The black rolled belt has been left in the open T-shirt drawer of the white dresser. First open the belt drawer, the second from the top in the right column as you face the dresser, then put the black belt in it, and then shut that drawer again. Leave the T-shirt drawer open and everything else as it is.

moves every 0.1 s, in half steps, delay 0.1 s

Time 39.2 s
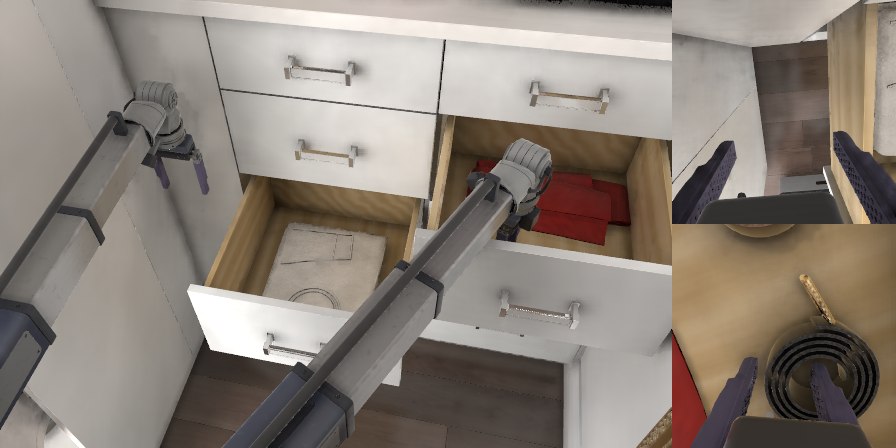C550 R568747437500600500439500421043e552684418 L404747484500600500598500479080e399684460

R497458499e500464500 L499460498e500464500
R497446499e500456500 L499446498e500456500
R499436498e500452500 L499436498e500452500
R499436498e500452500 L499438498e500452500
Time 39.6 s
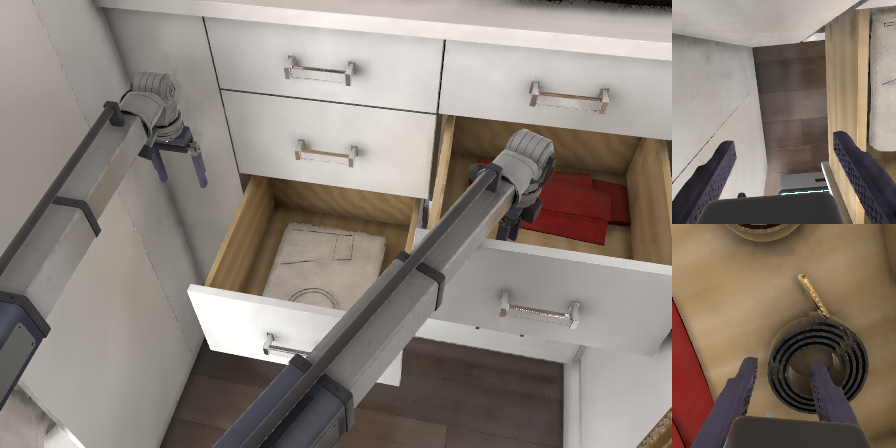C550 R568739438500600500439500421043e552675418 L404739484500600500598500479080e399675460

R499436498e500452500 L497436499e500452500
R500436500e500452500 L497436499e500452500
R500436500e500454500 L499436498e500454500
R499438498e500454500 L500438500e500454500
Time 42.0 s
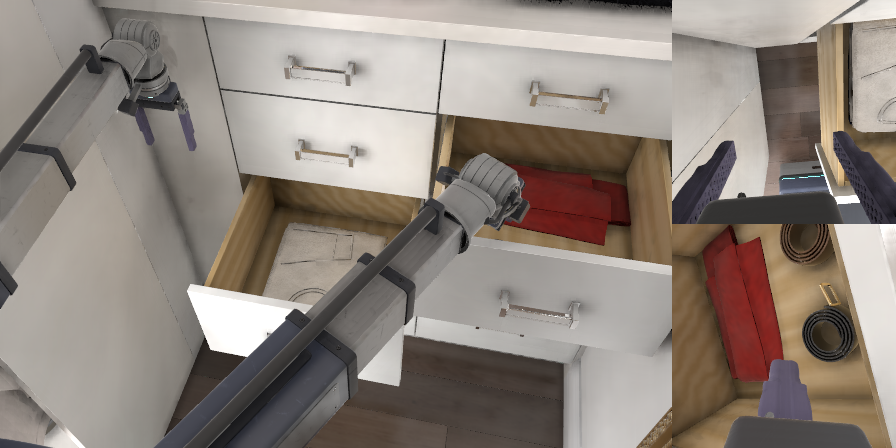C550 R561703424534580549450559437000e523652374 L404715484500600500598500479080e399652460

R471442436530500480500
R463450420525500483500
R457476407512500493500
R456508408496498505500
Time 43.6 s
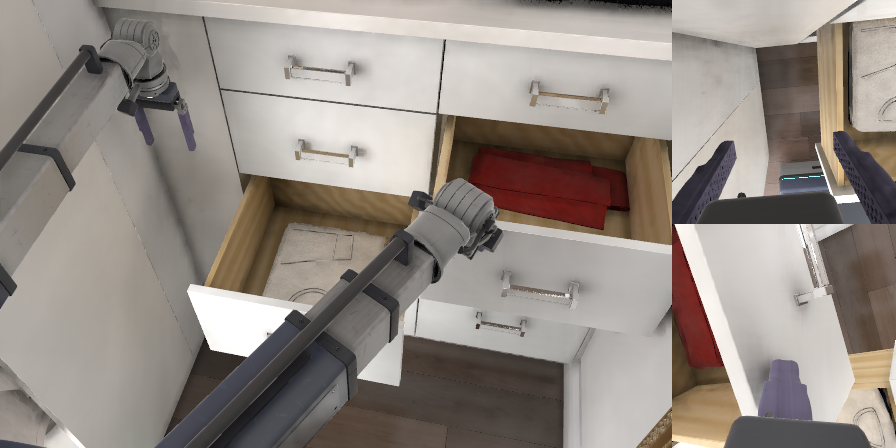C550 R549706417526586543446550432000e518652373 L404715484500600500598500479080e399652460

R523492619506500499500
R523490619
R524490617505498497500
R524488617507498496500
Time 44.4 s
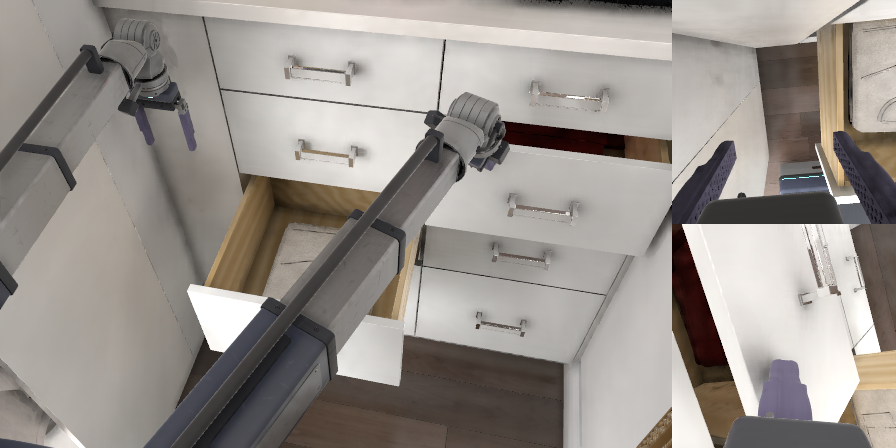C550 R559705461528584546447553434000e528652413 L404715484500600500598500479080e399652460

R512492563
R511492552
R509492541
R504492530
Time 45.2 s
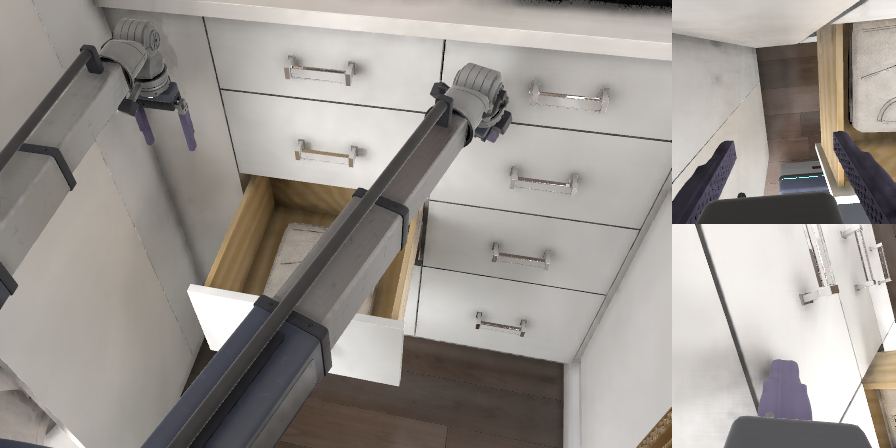C550 R562705475528584546447554434000e531652424 L404715484500600500598500479080e399652460

R492494467503500498540
R485498437500500500540
R482500417498500501540
R481502406497500502540
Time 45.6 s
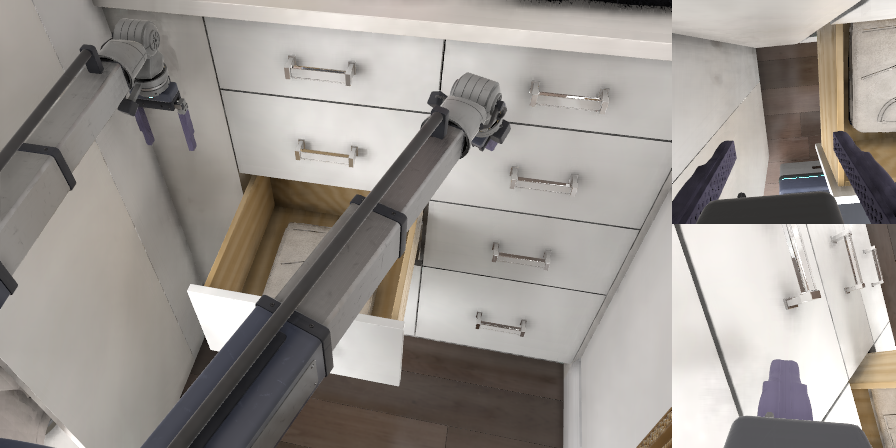C550 R559705464528584546447554434008e528652414 L404715484500600500598500479080e399652460

R481502406497500502540
R482502424497500502534
R488502446
R493500474498500501500
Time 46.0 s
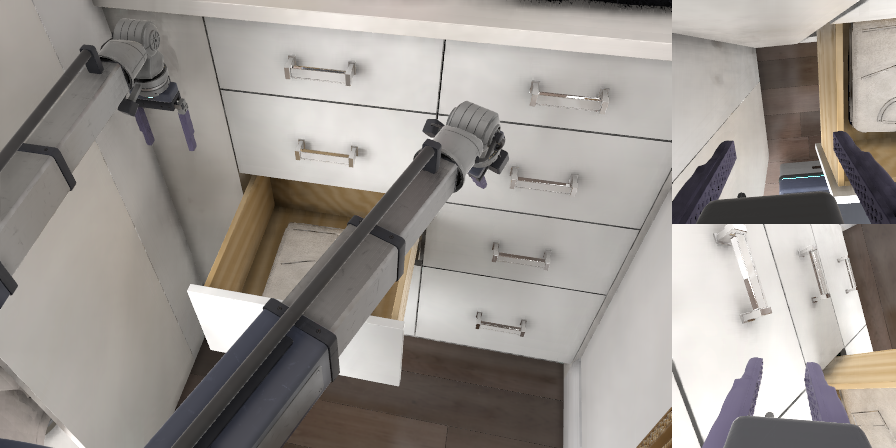C550 R556706449527585545447552433044e525652400 L404715484500600500598500479080e399652460

hold
hold
R499498498
R499498498
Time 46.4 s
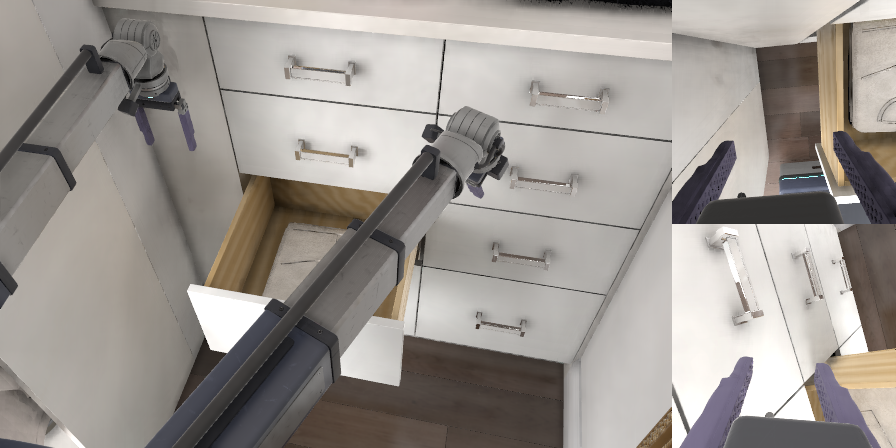C550 R556706448526586544447551433051e525652399 L404715484500600500598500479080e399652460

hold
hold
hold
hold
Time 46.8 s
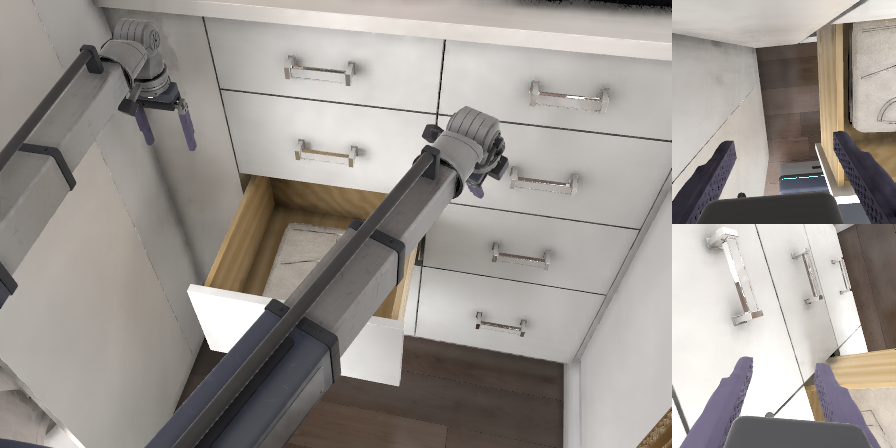C550 R556706448526586544446551433051e525652399 L404715484500600500598500479080e399652460

hold
hold
hold
hold
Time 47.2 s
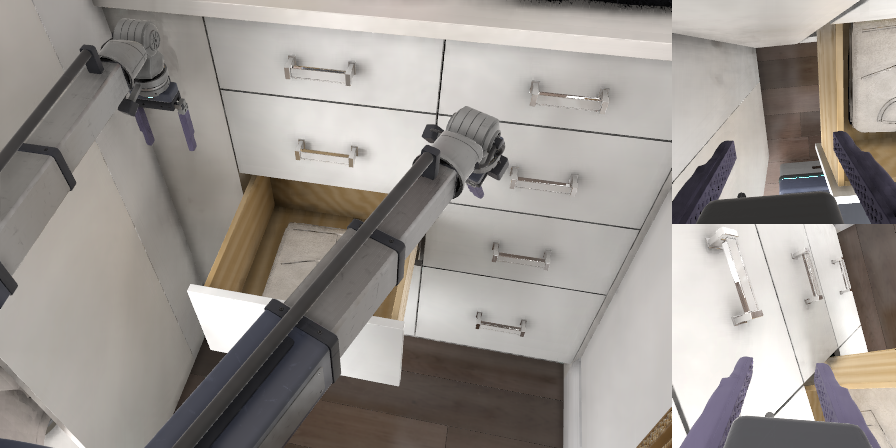C550 R556706448526586544446551433051e525652399 L404715484500600500598500479080e399652460

done
